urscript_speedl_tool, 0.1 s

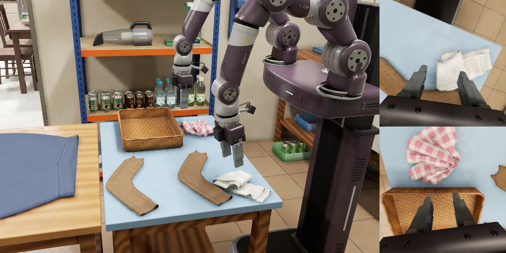R -18 467 1294, 0 100 0, 42 0 -91, 39. L 147 517 963, 18 98 7, 42 -1 -91, 61. Base. Camera 1398, 1 40 92, 100 -3 0

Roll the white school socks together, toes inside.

speedl(in_tool([0.000, -0.005, 0.002, 0.00, 0.00, 0.00]), a=5) # right
rq_move(148) # right
speedl(in_tool([-0.023, -0.048, 0.003, -0.46, -0.05, 0.00]), a=5) # left
rq_move(91) # left
set_base([0.000, 0.000, 0.00])
